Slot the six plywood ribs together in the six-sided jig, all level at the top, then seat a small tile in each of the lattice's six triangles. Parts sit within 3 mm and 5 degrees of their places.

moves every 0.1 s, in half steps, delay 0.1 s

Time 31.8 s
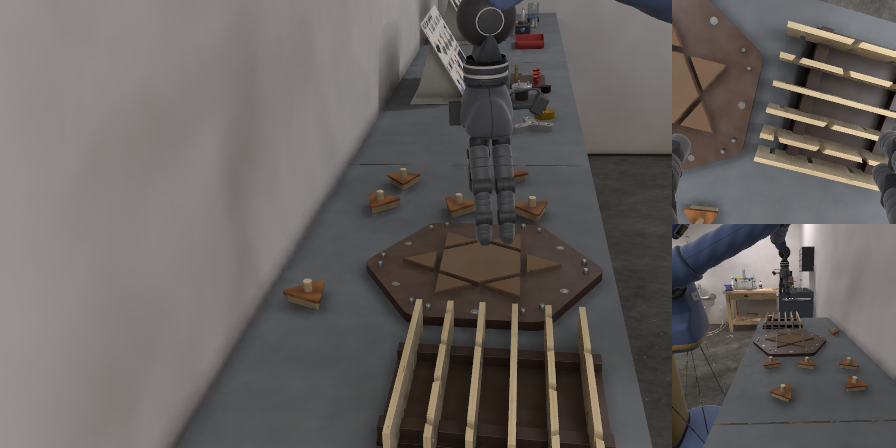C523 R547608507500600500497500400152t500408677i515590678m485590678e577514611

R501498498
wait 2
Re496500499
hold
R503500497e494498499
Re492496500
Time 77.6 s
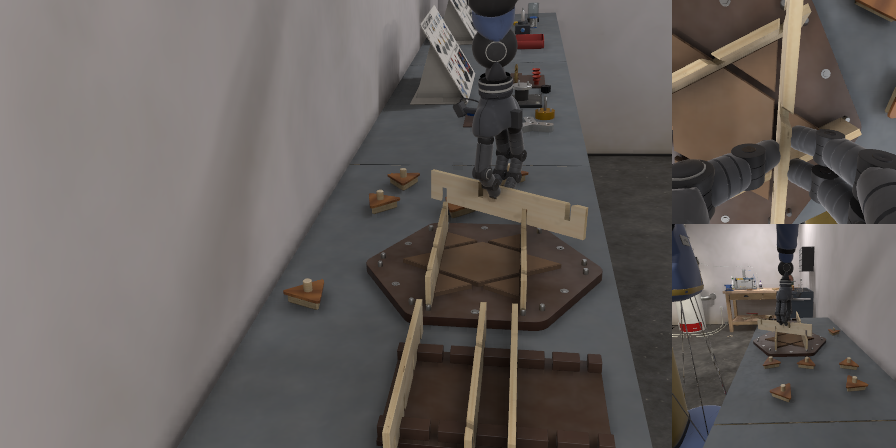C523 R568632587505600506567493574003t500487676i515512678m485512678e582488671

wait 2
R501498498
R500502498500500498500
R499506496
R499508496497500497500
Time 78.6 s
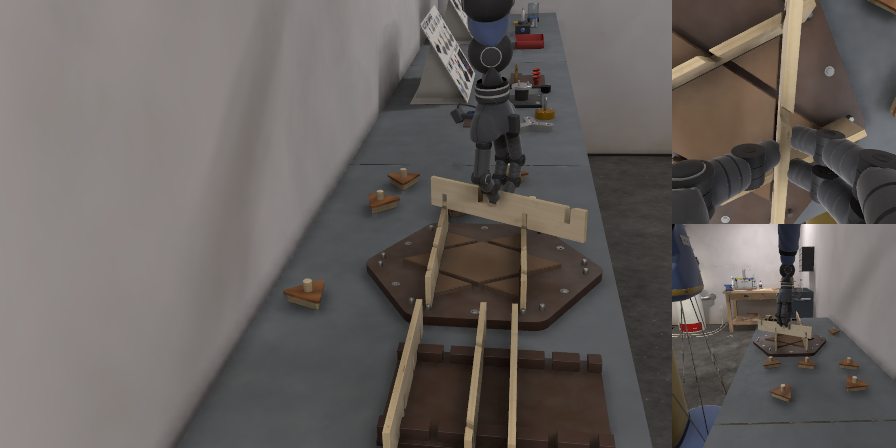C523 R567635587507600504567492574003t500487676i515512678m485512678e582491671

R503524497
R503520497e500536510
R502514500t500523488i500482491m500479490e504540516
R502510500e503536514
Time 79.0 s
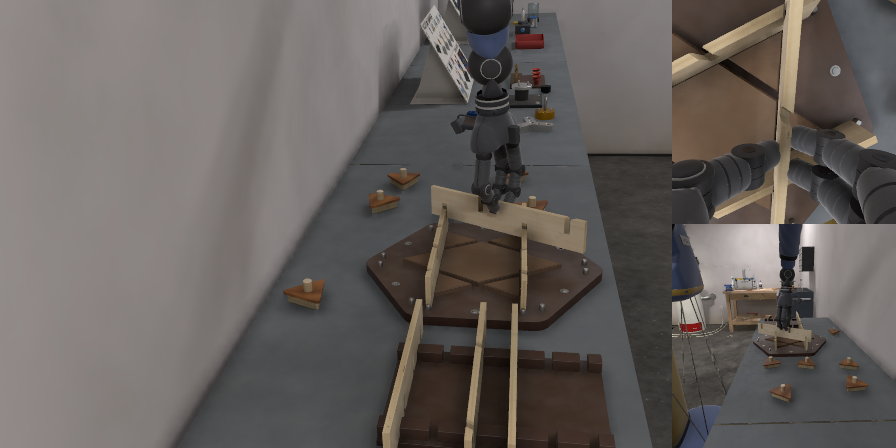C523 R567641587507600504567492574003t500487676i515512678m485512678e581498672

R503510497e499524504
R503514497e498518499
R501516496e498518499
R501518498
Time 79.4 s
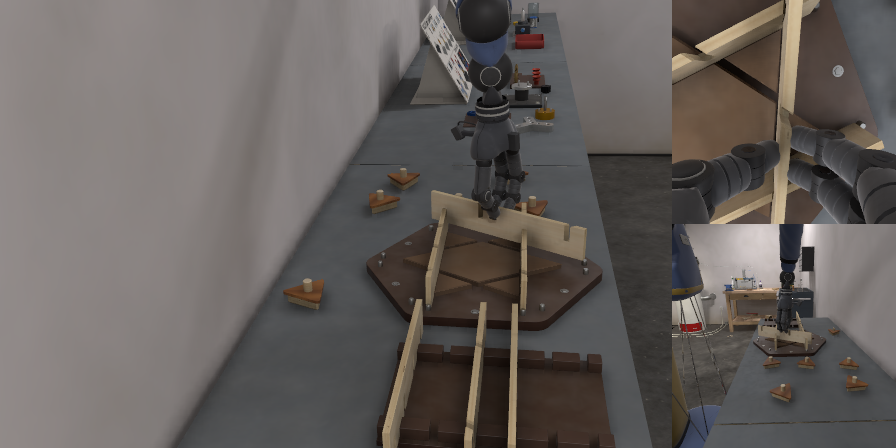C523 R567644587507600504567492574003t500487676i515512677m485512678e581501672

R502516500
R502518500
R501516498
R503512497
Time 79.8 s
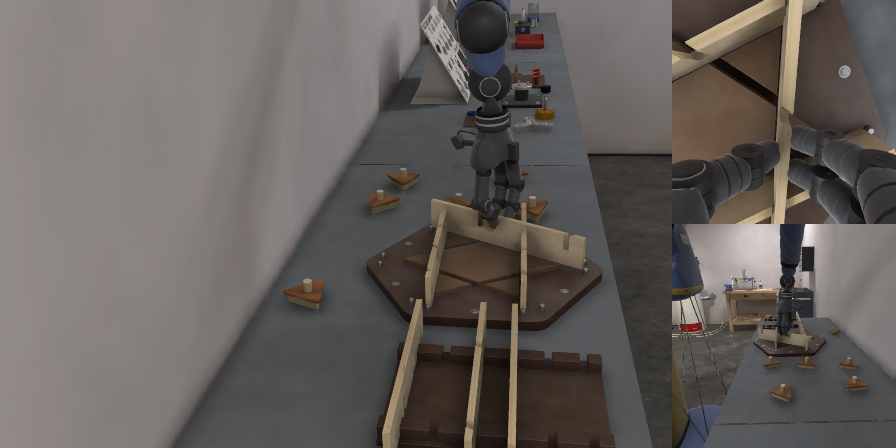C523 R567648587507600504567492574003t500487676i515512677m485512678e580504672

R501506498
hold
hold
R501498498
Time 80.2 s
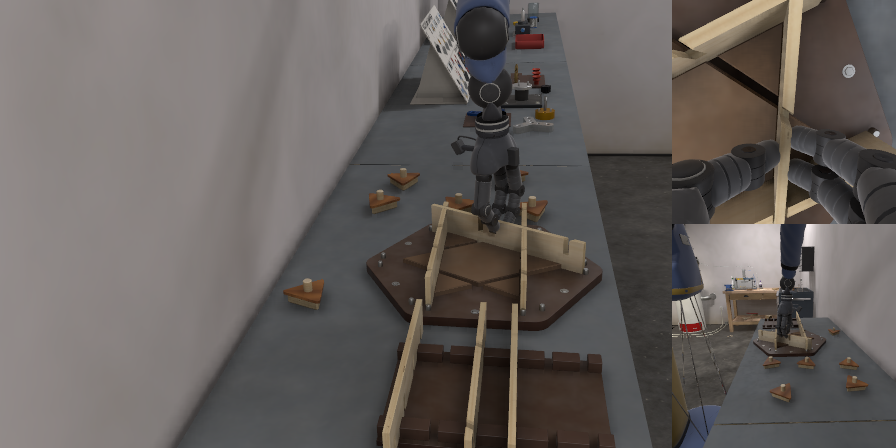C523 R567650587507600504567492574003t500487676i515512677m485512678e580506672

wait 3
Rt500519491i500485493m500482491
Rt500508497i500494498m500492497
Rt500499500i500501500m500501500
Rt500498500i500502500m500502500
Rt500497500i500503500m500503500
Rt500496500i500503500m500503500
Rt500493500i500506500m500507500
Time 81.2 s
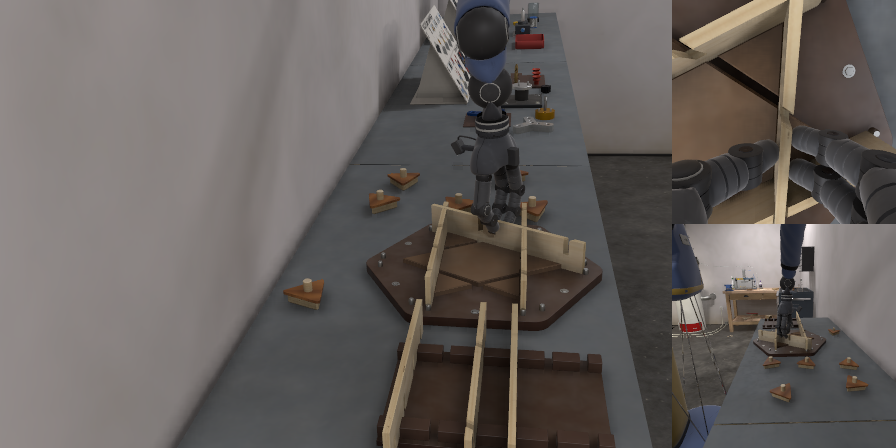C523 R567650587507600504567492574008t500484677i515515678m485514678e580506672

Rm500506500
Rm500504500
Rt500499500
R502496500
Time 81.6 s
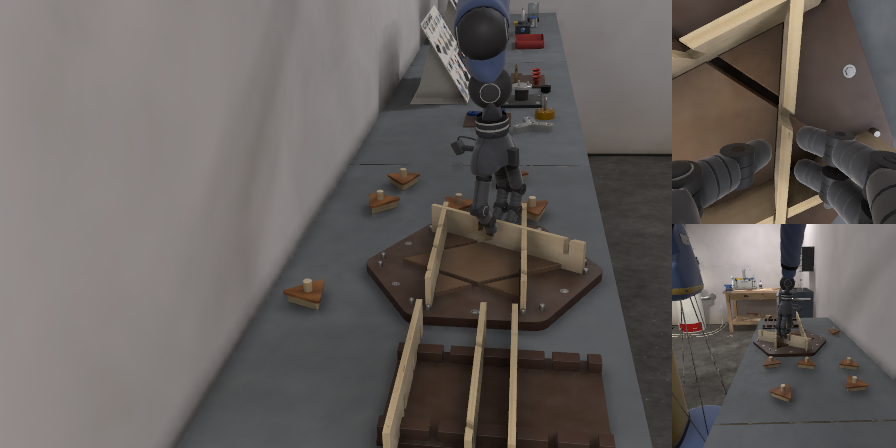C523 R567650587507600504567492574021t500478677i515520678m485521678e580506672

R502490500
R502480500
R501462498
R501446496
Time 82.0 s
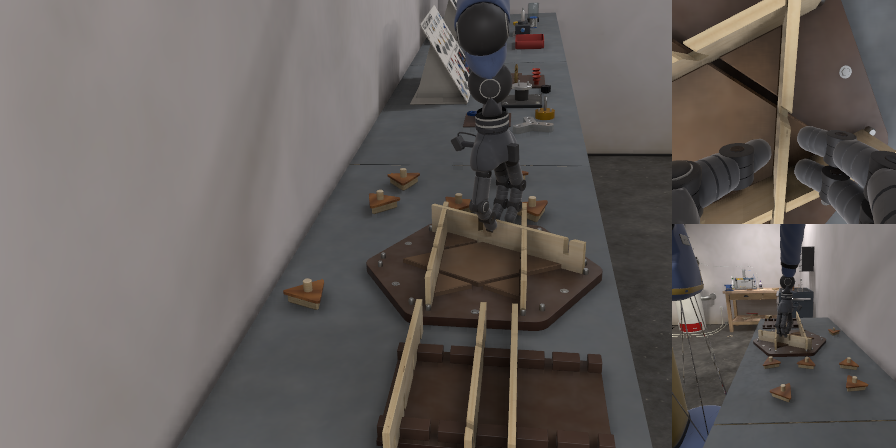C523 R567647587507600504567492574021t500478677i515521678m485521678e581505672

R501454485502504500500
R495474472502508500500
R487492446500514500500
R480498416500522500500e464510435
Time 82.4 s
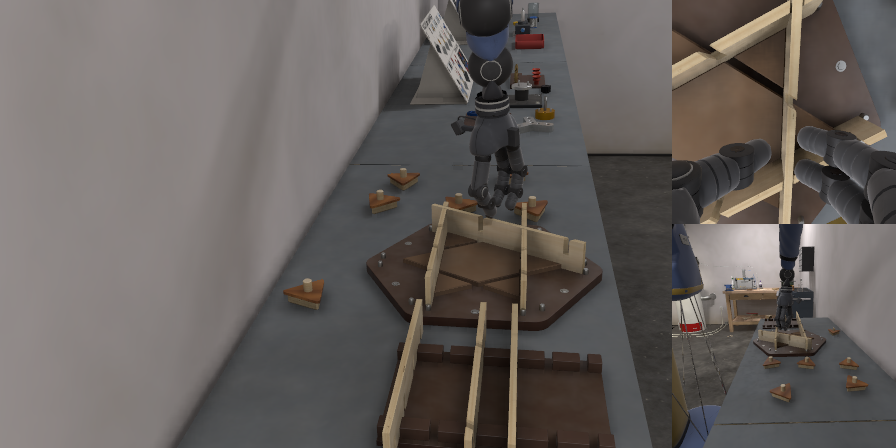C523 R566640581507600504572493569021t500478677i515521678m485521678e579501668

R477498395502528500500e455510414
R471496381502532500500e455518408
R472496377500532502500e460526403
R472498377500532502500e464524402
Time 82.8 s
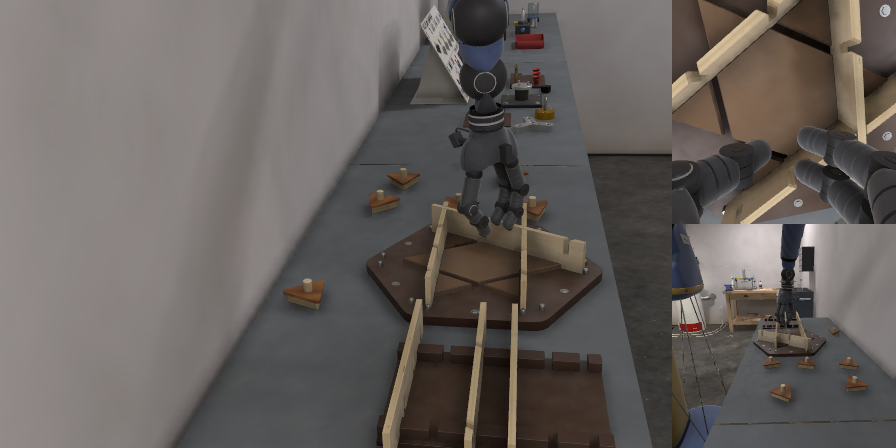C523 R560640560508600503584491554021t500478677i515521678m485521678e571502653

R473498379499534502500e469524407
R471498379499534502500e474526401
R470500378500534502500e477530396
R470500376500534502500e480530400
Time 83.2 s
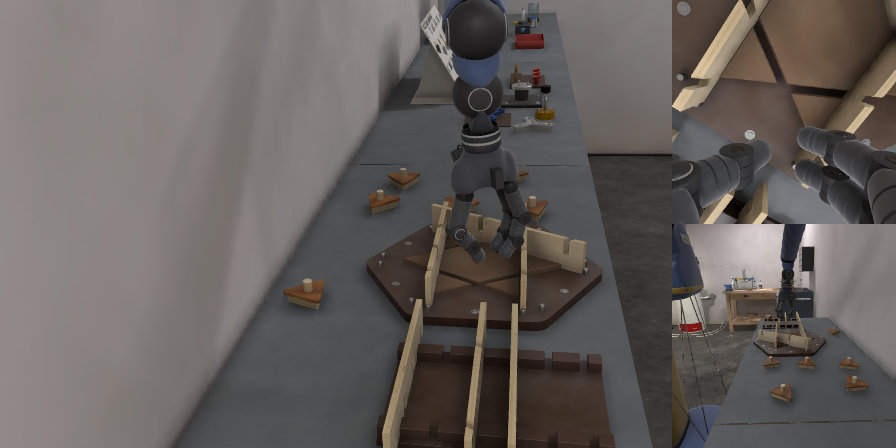C523 R554640534508600502595492531021t500478677i515521678m485521678e564507631

R470498378500532502500e484524399
R473500379500532502500
R473500379500534502500
R473498379499534502500
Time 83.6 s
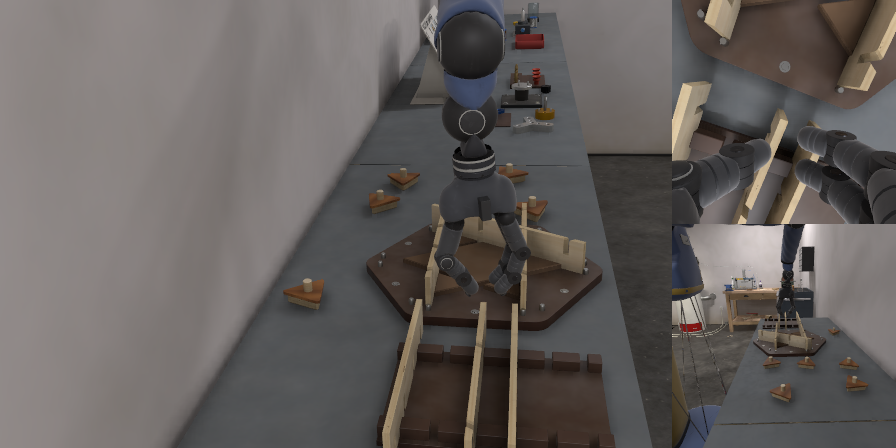C523 R546640503509600500600491503021t500478677i515521678m485521678e560514601

R474498385499530502500e506490388
R476498393501528504500e508484387
R482502416501522504500e510508413
R489514445499516502500e506528449
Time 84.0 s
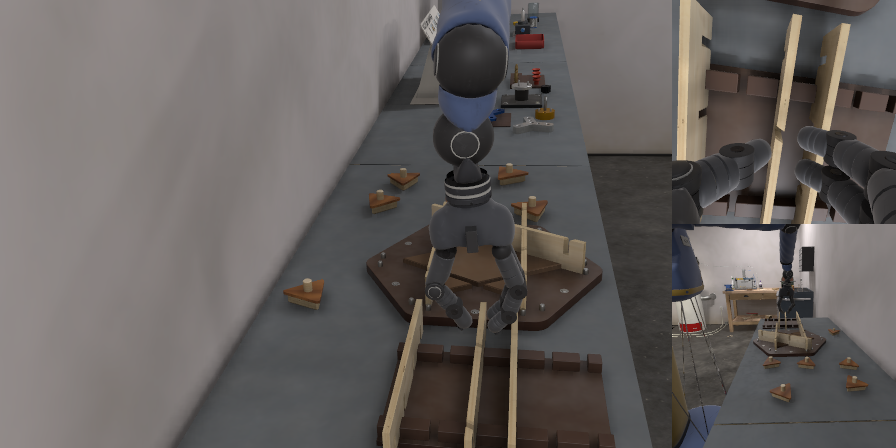C523 R541641482508600499598492483021t500478677i515521678m485521678e562513582

R491516473e504520474
R499524494
R500512502
R502504501500500500500
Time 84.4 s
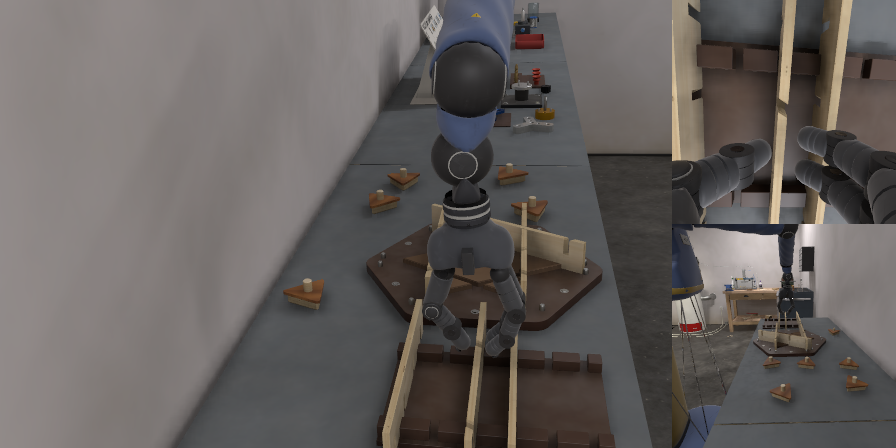C523 R540645477507600498597492478021t500478677i515521678m485521678e563517574

hold
hold
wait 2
R500498502
hold
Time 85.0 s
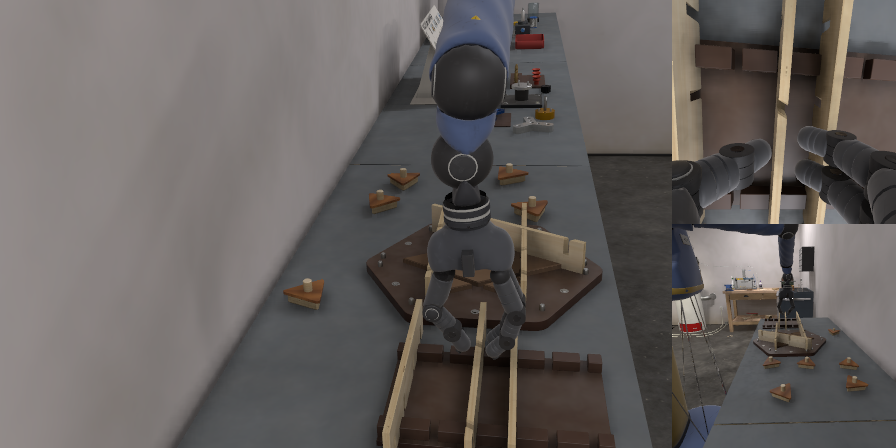C523 R540645477508600499597492478021t500478677i515521678m485521678e563518574

R502498501
hold
hold
R502502500
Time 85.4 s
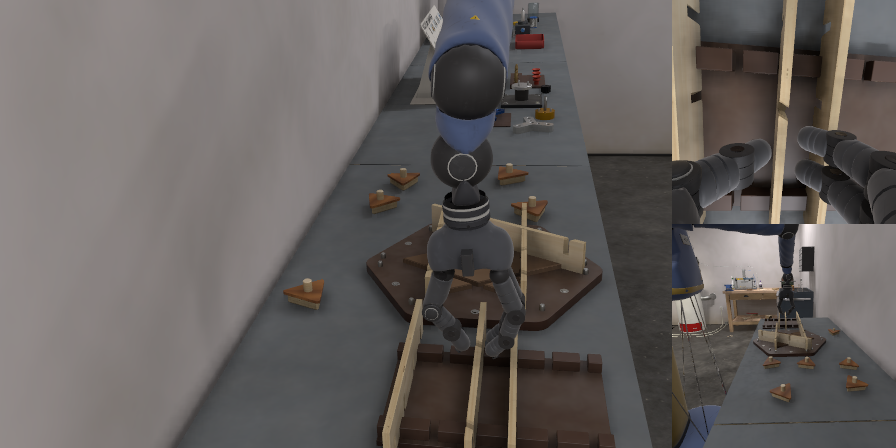C523 R540645478508600498597492478021t500478677i515521678m485521678e563518575

R502510500500502500500
R502522500
R502528500499502502500
R502524500
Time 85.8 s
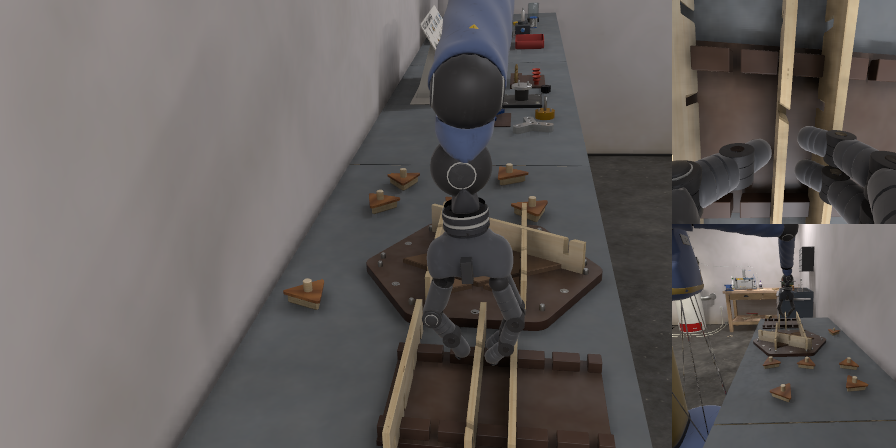C523 R540649478508600498597492477021t500478677i515521678m485521678e563520574

R502514501
R502506500
hold
hold
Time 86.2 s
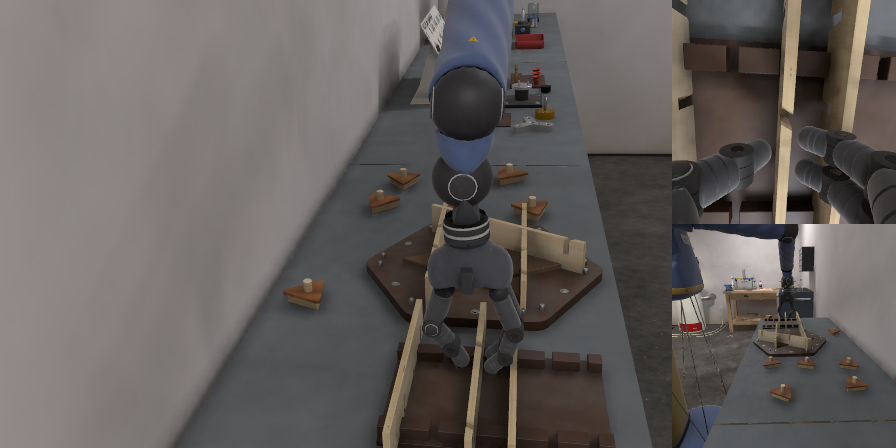C523 R540652478507600498597493477021t500478677i515521678m485521678e563523575

Rt500504500i500496500m500496500
Rt500505500m500495500
Rt500505500i500496500m500495500
Rt500505500i500495500m500495500
Rt500505500m500495500
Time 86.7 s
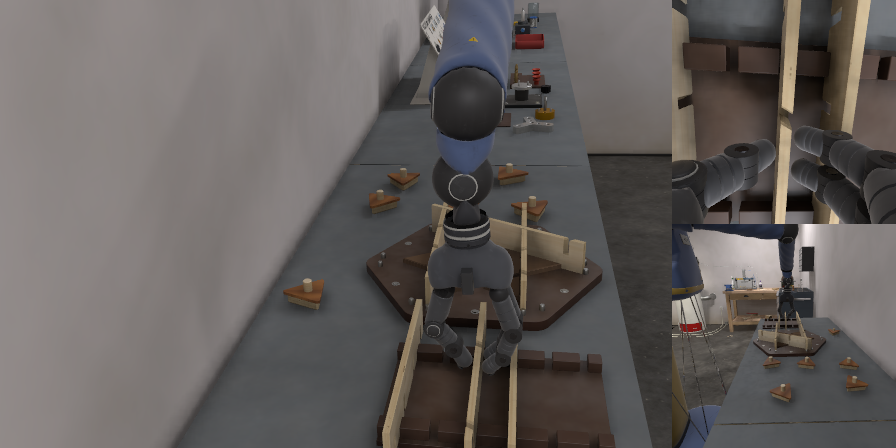C523 R540652478507600498597493477012t500482677i515517678m485516678e563523575

Rt500505500i500496500m500495500
Rt500500499i500495500m500499500
Rt500502499i500499500m500498499
Rt500510495i500493497m500492496
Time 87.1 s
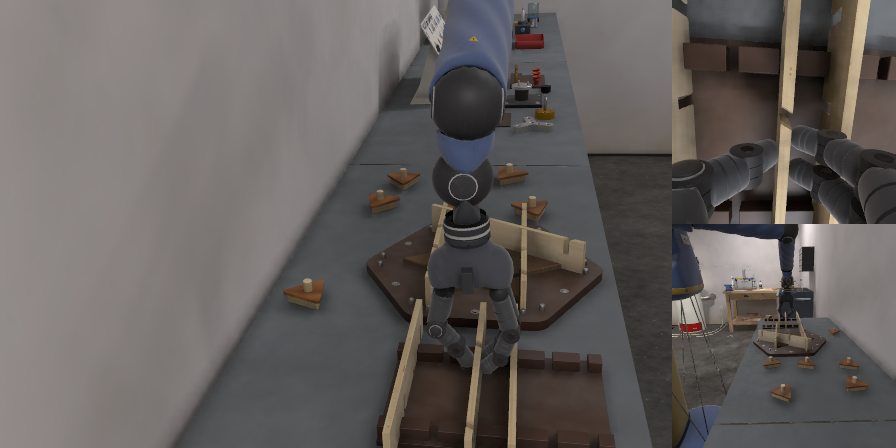C523 R540652478507600498597493477007t500484677i515513678m485514679e563523575

Rt500520491i500488494m500485494
Rt500526487i500482491m500481491
Rt500524488i500483492
hold
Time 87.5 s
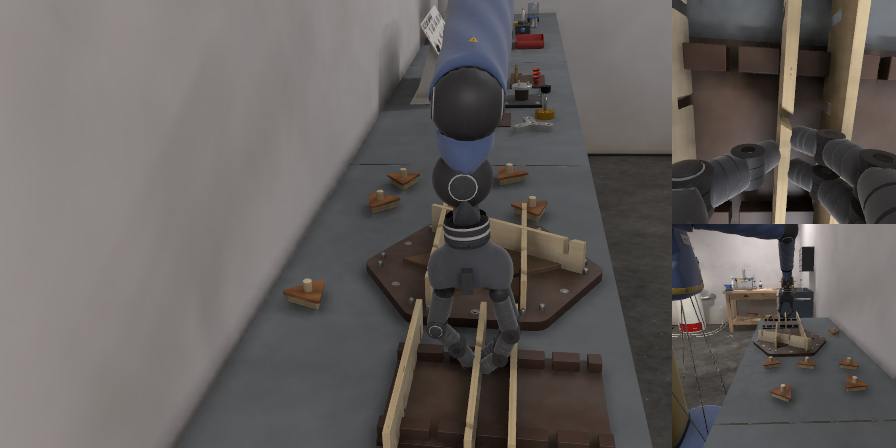C523 R540652478507600498597493477003t500487676i515512677m485512678e563523575

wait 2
R502488500
R502474500
R502446500
R502420500
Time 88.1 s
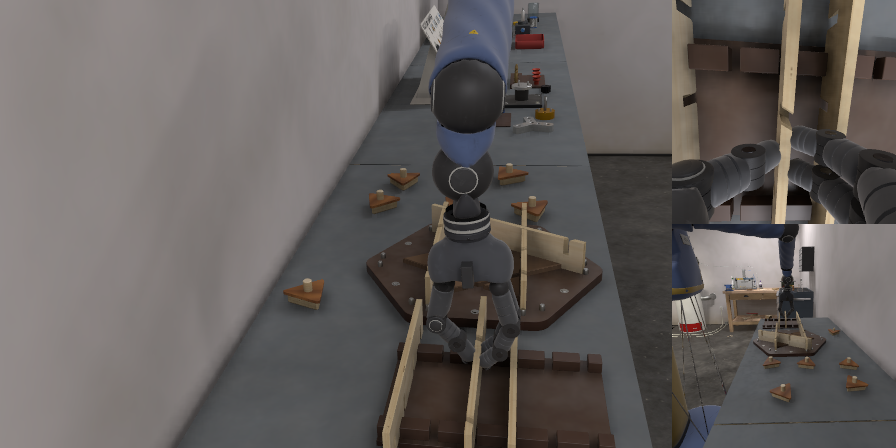C523 R540648478507600498597493477003t500487676i515512677m485512678e563521575

R502406500
R504410501500502498500e500442508
R504434509500508498500
R503462522502518500500e499464521
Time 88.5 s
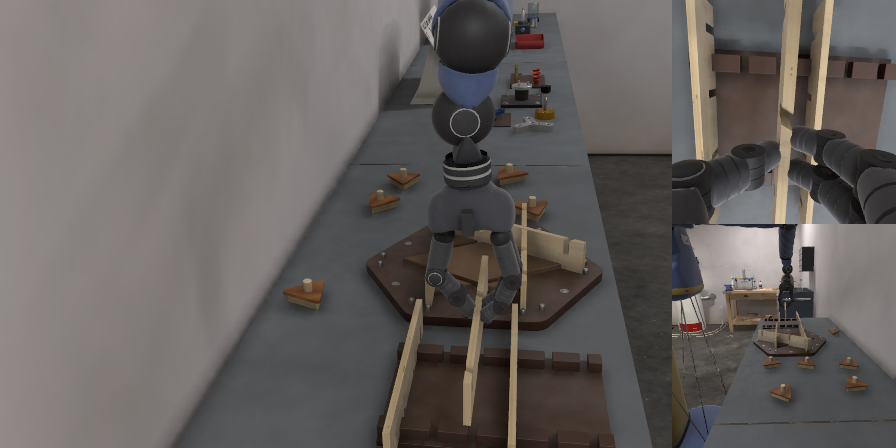C523 R540629479506600497596493475003t500487676i515512677m485512678e562508580

R504484552502540500500e495476548
R507492579500562500500e491500591
R510498602500578498500e491526624
R512498617500588498500e496534639
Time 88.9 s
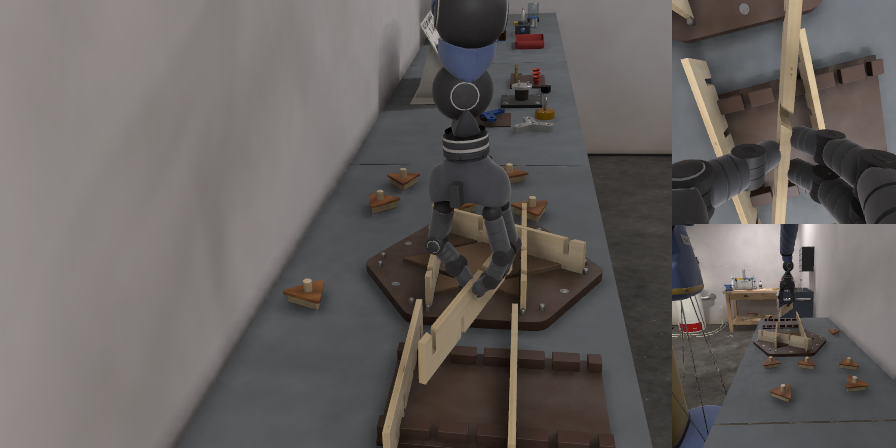C523 R541627494505600495577493437003t500487676i515512677m485512678e561506598

R510496619500592498500e505532639
R512496617500594498500
R514496616500594500500
R513498614502594500500e523526620
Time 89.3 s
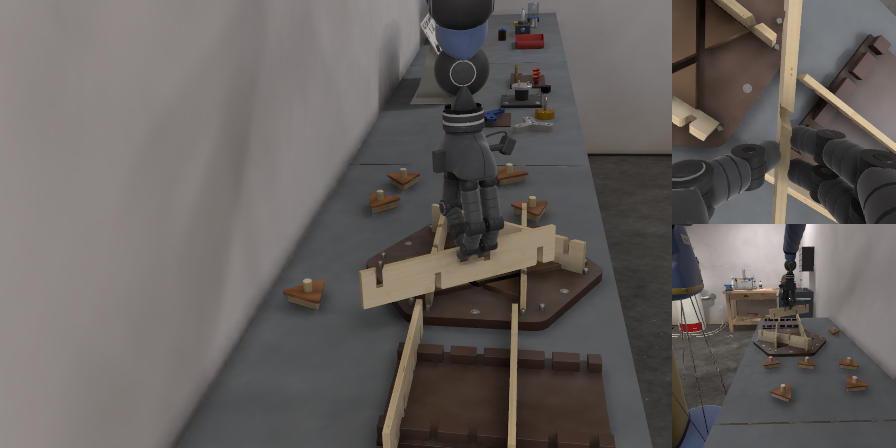C523 R543627517501600492526492404003t500487676i515512677m485512678e562511621

R513500612501592498500e529518610
R510498611501588498500
R510498600500580500500
R511502588500570500500
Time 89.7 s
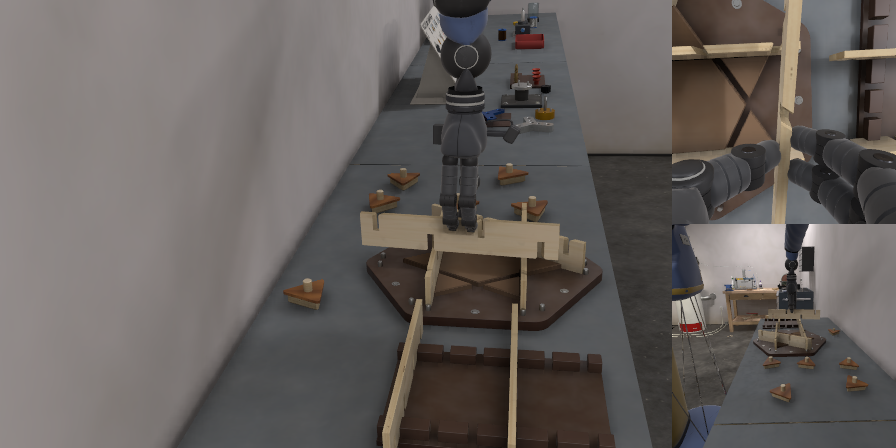C523 R545627542496600493460492409003t500487676i515512677m485512678e569515647

R509510562501550498500
R506518532501528498500
R502522510502512500500
R502522500
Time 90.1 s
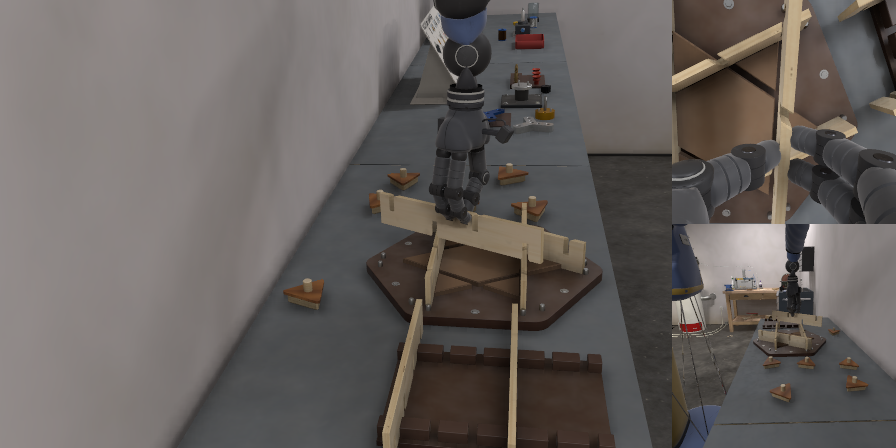C523 R546630554495600494433492426003t500487676i515512677m485512678e574519660

R501512498
R502502500
hold
hold
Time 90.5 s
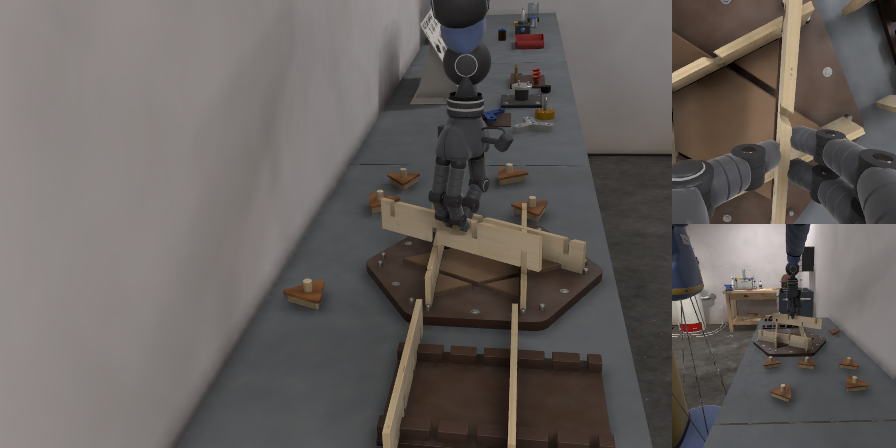C523 R546633554495600495432493427003t500487676i515512677m485512678e574522660

Ri500482492
hold
R501496496
R502496493
R503496495
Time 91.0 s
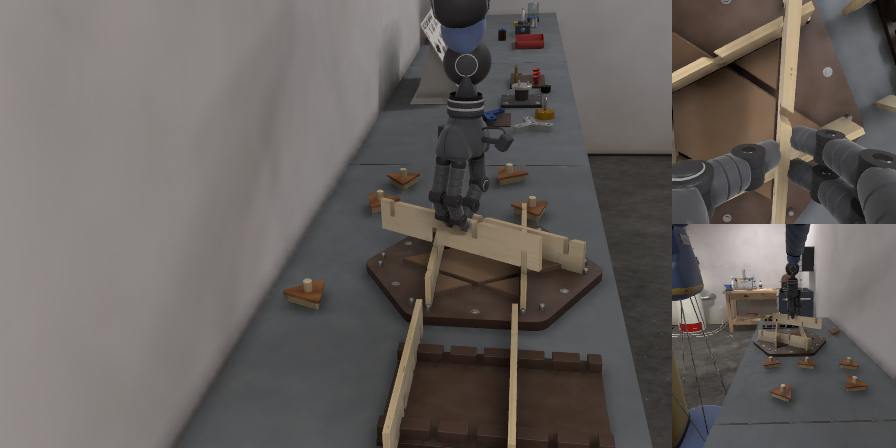C523 R546633554495600495432493427003t500487676i515512677m485512678e574522660

hold
hold
R501498498e500494502
R501500498e497482495
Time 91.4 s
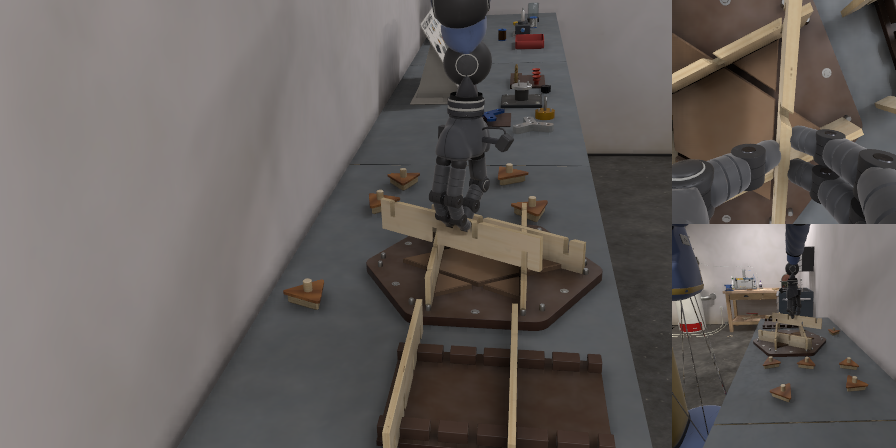C523 R546633554495600495432493427003t500487676i515512677m485512678e574521660

R501504498502500501500e497482495
R504506499e496484493
R504504499500500502500e500494500
R504508499e500504498
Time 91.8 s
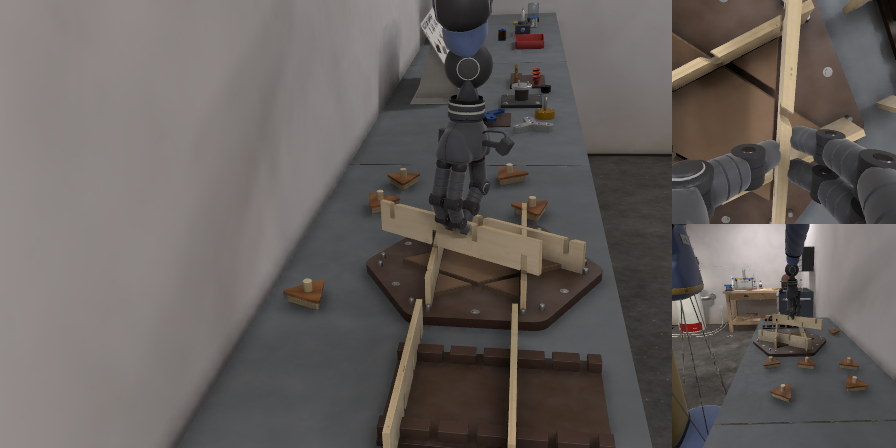C523 R546634554494600496432493427003t500487676i515512677m485512678e573517658

R502516500
R501526498
R501522498
R503516497
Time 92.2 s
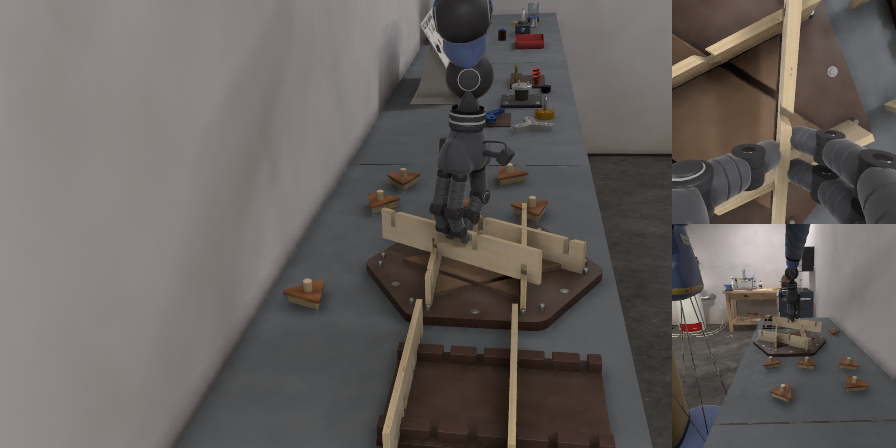C523 R546639554494600495432493427003t500487676i515512677m485512678e573519658

R504512499
R504510499
R502512500
R502516500
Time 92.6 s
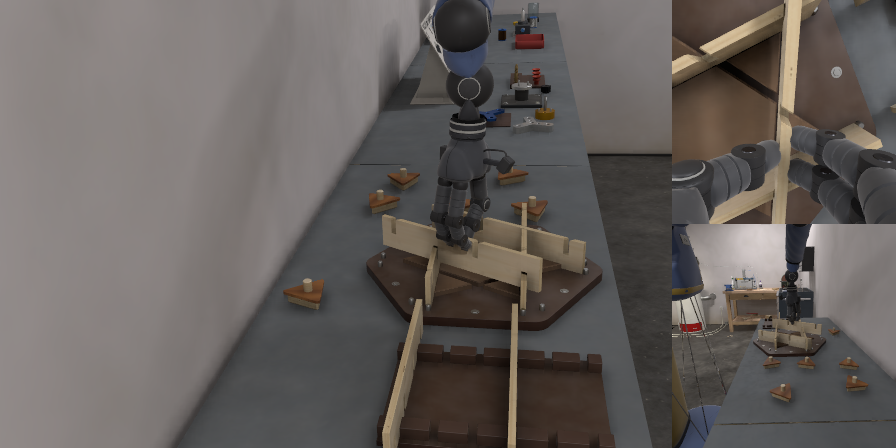C523 R546643554494600495432493427003t500487676i515512677m485512678e573523657

R502516500
R501516498
R503518497
R503518497
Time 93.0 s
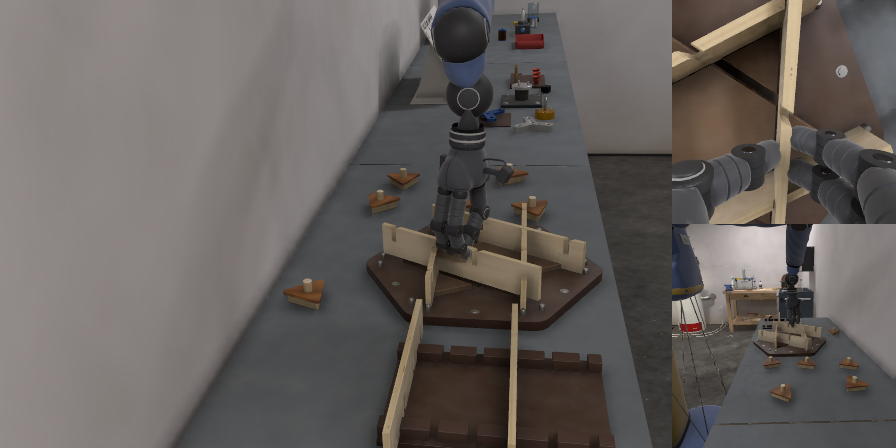C523 R546646554494600495432493427003t500487676i515512677m485512678e573525657

R501514498
R501508498
R502504500
Rt500522489i500481491
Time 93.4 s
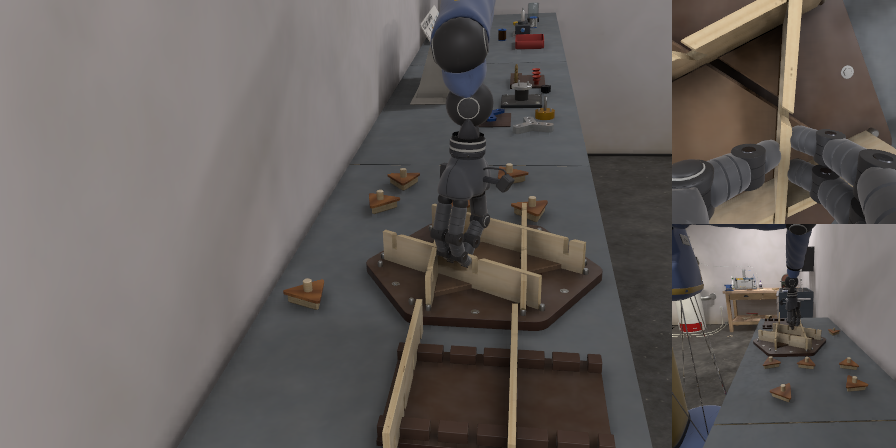C523 R546650554494600495432493427003t500487676i515512677m485512678e573527657

hold
R501500498
hold
hold
R501498498
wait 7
Rt500516493i500487494m500487495
Rt500505498i500496498m500496498
Rt500499500i500501500m500501500
Rt500498500i500502500m500502500
Rt500497500i500503500m500503500
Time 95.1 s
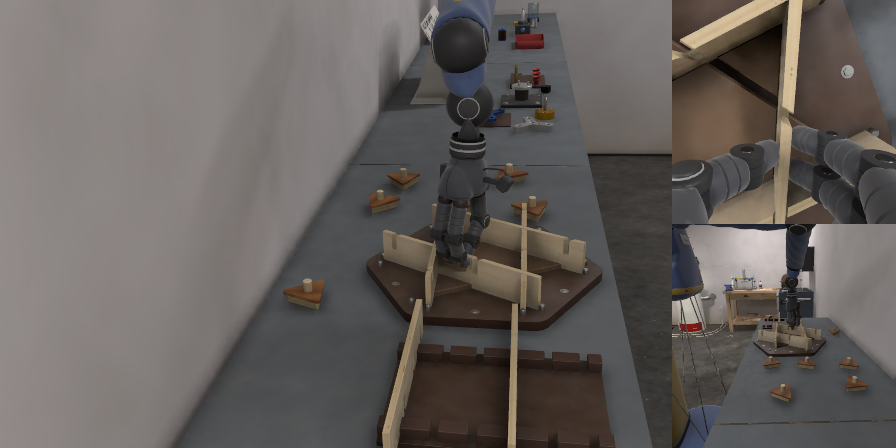C523 R546650554494600495432492427007t500485676i515514678m485514678e573528657

Rt500496500i500504500m500504500
Rt500493500i500506500m500506500
Rt500495500
hold
hold
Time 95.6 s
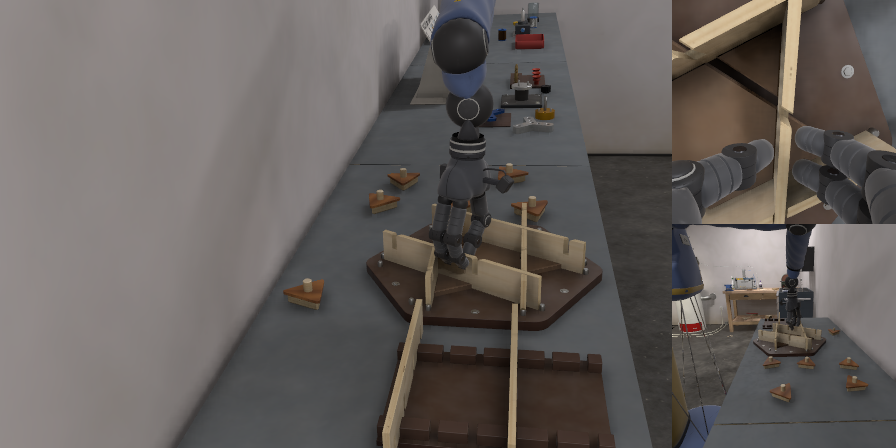C523 R546650554494600495432492427018t500479676i515519678m485519678e573528657

R501494498
R501486498
R501476498
R501458498
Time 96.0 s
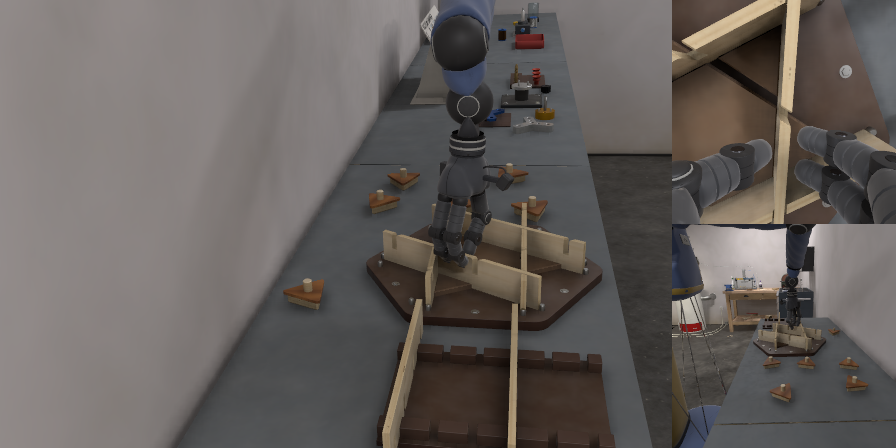C523 R546648554494600495432492427020t500478676i515521678m485521678e573526657

R503446495500498500500
R504460485502490500500
R504480466502476500500
R505492435500456500500e480492449
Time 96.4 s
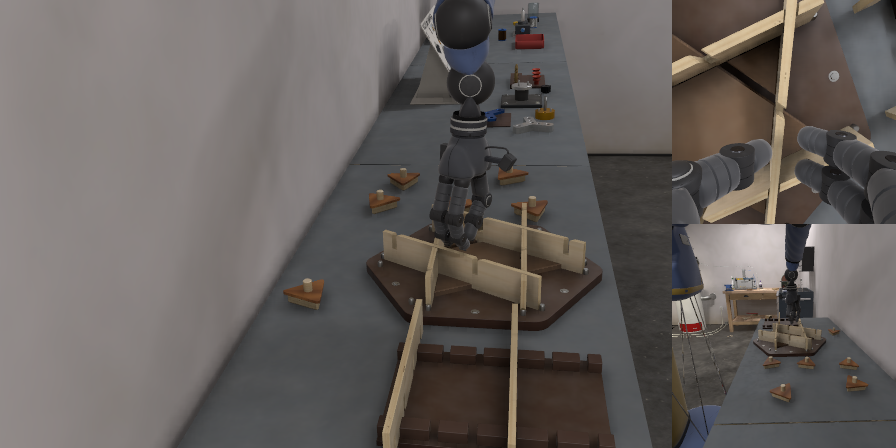C523 R546640552494600495437493423020t500478676i515521678m485521678e572522657

R507498408500438500500e472490427
R509500391500422500500e466486403
R508500381500414500500
R508496379500412500500
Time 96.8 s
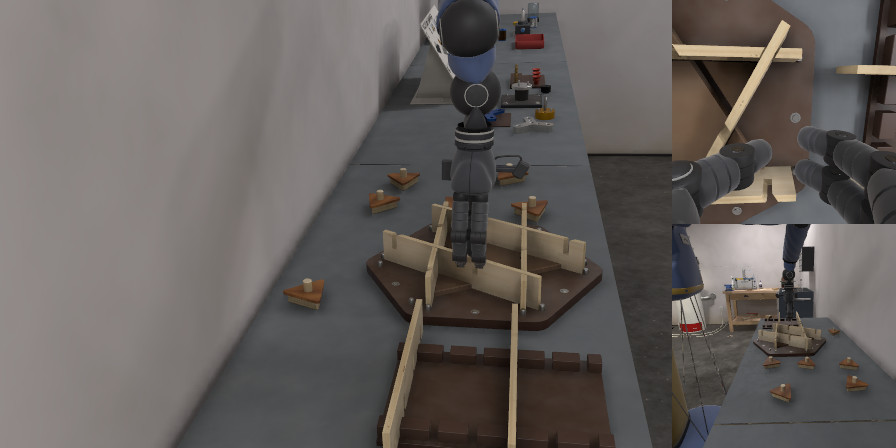C523 R547640532497600493482493402020t500478676i515521678m485521678e566519640

R508496379500412500500
R510500378500412498500
R510498378500412500500e487476367
R510498378500412500500e493470362
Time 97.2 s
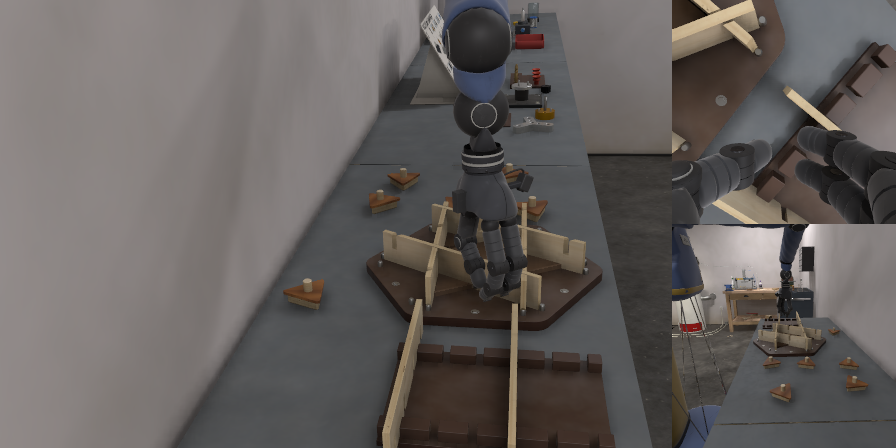C523 R549640505503600494547493412020t500478676i515521678m485521678e561517614

R510496378500414500500e503476359
R512498386498418500500e511480368
R509498401498428500500
R505506429500446502500
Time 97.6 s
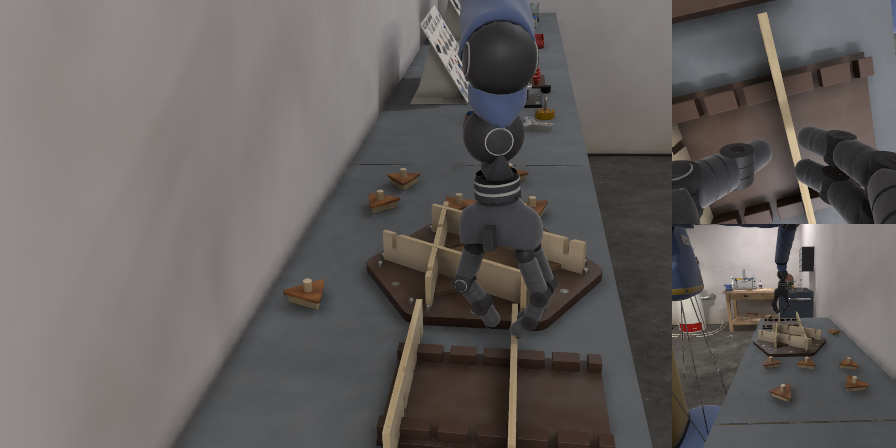C523 R551640478507600497592492462020t500478676i515521678m485521678e563509578

R506516455500466502500
R503518479498484500500
R501516496
R500510502
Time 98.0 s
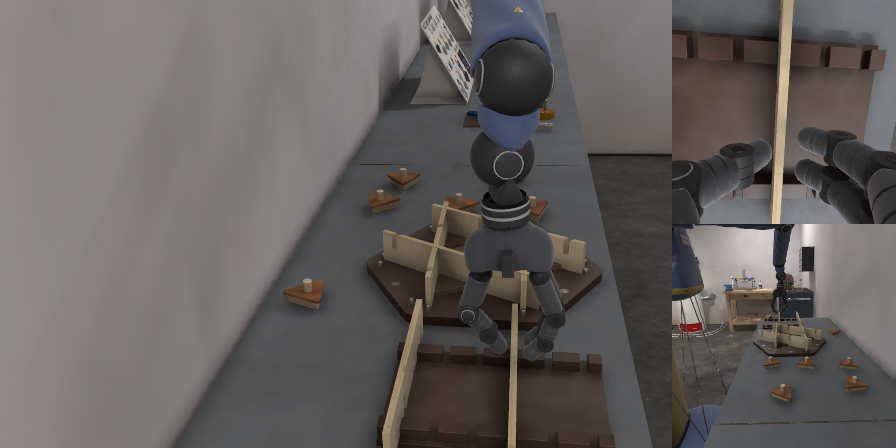C523 R551644472508600498597492478020t500478676i515521678m485521678e564511569

hold
hold
hold
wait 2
R502498501
